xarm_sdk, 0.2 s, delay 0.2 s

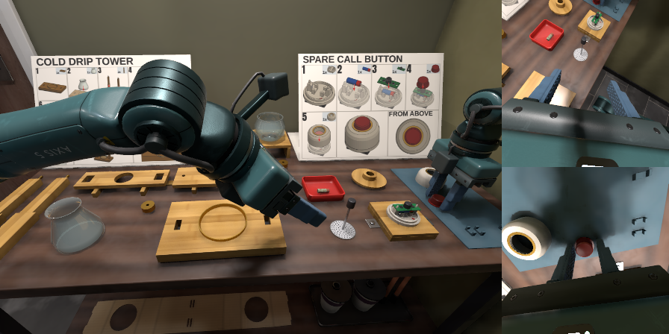R 488 -440 20, 0 -1 -100, -100 0 0, 36. L 363 -80 148, 25 -66 -71, -94 -34 0, 78. Base. Camera 118 -4 363, 83 -4 -56, -4 -100 0
right.set_servo_cartesian([488.0, -440.0, 19.6, 180.0, -0.4, -90.1])
right.set_gripper_position(277)
left.set_servo_cartesian([363.4, -79.7, 147.5, -179.7, -45.1, -70.1])
left.set_gripper_position(600)
base.move(0.0, 0.0, 0.0)

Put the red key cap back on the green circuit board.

right.set_servo_cartesian([488.1, -440.0, 19.9, 180.0, -0.1, -90.1])
right.set_gripper_position(239)
base.move(-0.1, 0.0, 0.0)
